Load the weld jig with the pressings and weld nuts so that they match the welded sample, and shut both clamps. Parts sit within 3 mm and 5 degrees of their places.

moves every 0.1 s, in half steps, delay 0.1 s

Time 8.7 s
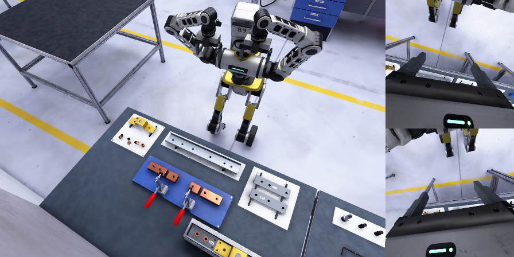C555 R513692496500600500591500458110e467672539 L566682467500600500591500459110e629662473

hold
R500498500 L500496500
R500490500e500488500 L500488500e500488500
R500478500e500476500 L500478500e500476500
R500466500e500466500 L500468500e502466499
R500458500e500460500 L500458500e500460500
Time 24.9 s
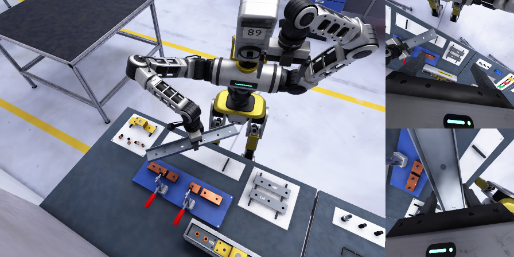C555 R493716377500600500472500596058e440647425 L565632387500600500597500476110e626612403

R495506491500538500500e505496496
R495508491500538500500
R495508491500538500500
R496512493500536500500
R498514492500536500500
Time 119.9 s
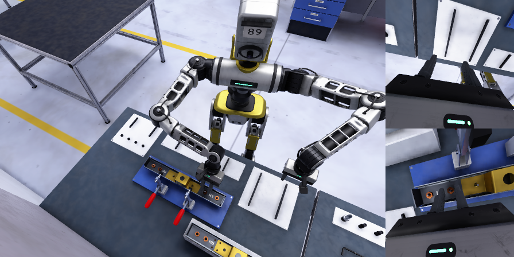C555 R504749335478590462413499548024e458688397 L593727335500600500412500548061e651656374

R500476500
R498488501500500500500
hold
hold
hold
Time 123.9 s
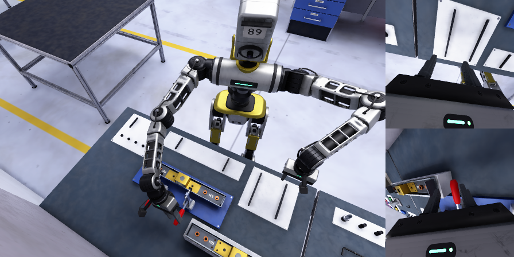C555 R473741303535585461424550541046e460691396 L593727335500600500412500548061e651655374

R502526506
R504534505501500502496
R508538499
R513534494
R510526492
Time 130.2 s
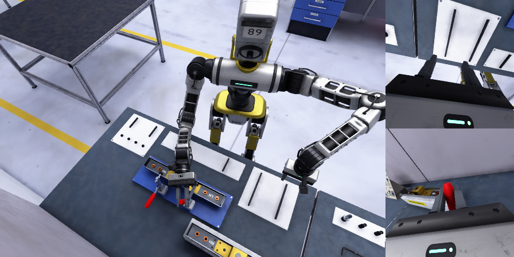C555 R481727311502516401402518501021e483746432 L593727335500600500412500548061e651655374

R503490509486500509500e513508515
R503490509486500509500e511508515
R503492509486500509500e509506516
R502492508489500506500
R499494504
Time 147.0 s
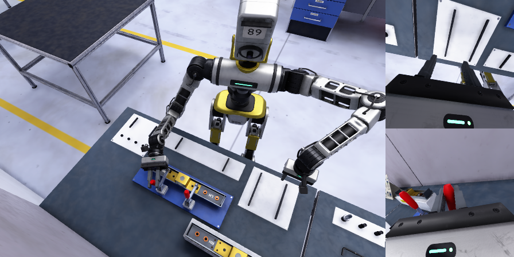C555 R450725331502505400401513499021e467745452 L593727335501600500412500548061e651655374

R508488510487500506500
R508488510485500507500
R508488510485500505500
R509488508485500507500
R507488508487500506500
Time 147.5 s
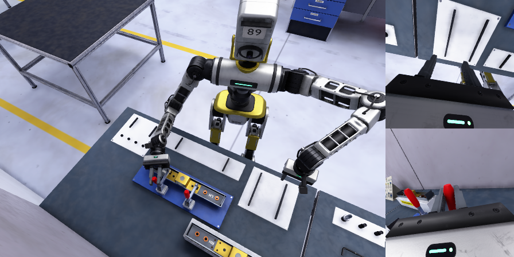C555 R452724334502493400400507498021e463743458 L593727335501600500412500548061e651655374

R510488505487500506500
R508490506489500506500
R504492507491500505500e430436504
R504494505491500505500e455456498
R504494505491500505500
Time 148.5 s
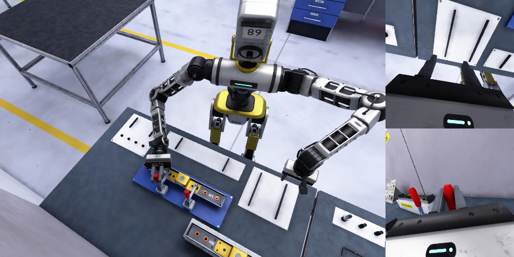C555 R453723336503479402400499498021e443727462 L593727335501600500412500548061e651655374

R503494501500500500500
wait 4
R503496501500500500500
hold
hold
hold
R503498501500500500529
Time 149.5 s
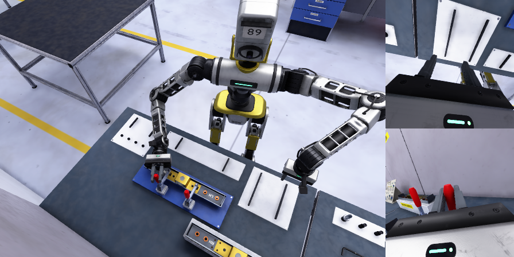C555 R453723336502480402400500498021e444728462 L593727335501600500412500548061e651655374

hold
hold
hold
R499504503500500500500
R501494515499500503500
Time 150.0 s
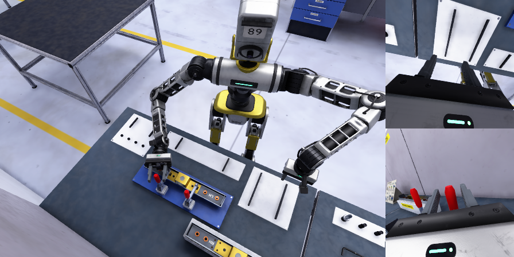C555 R453722336502479402400500498050e444728462 L593727335500600500412500548061e651655374

R502484527499500504506
R500472540499500503500
R496462552500500500510
R490458564
R482462573500500500512
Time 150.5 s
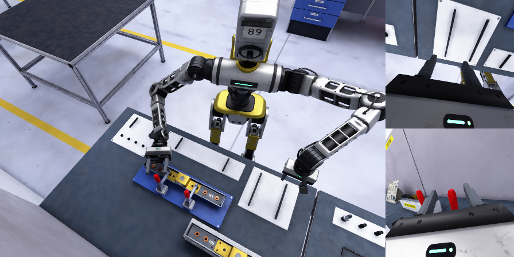C555 R453717345503479402400498498064e443725470 L593727335500600500412500548061e651656374

R474472576
R467478574498500501511
R465482573e494432565
R463484573497500499511e514454569
R459484574e525462570
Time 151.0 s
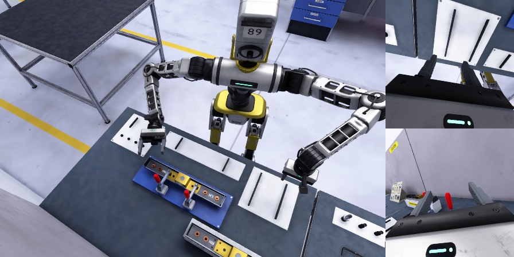C555 R446710365503479402400498498087e437705488 L593727335500600500412500548061e651656374

R460484572500500500509e530464566
R465488566e534474558
R469490554500500500503e532486546
R476494537e525496532
R484498522e516502518
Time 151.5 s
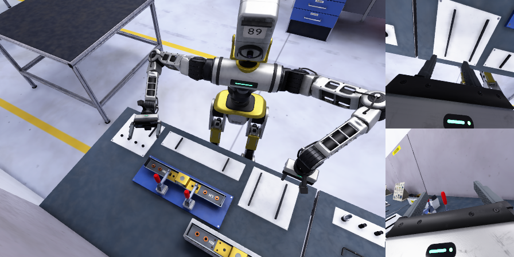C555 R437706382503479402400498497110e445697505 L593727335500600500412500548061e651655374

Re507502508
R497500503
hold
hold
hold
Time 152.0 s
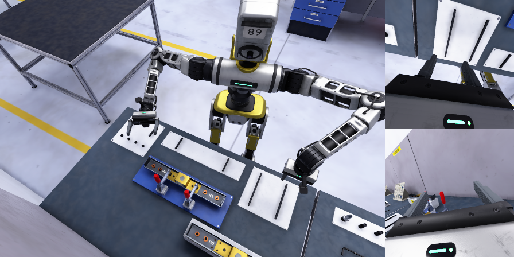C555 R435706385503479402400498497110e447697507 L593727335501600500412500548061e651656374

hold
hold
hold
hold
hold
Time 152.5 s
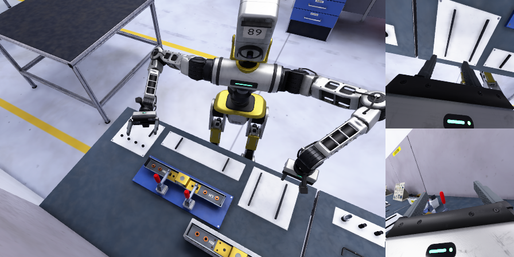C555 R435706385503479402400498497110e447697507 L593727335500600500412500548061e651656374

done
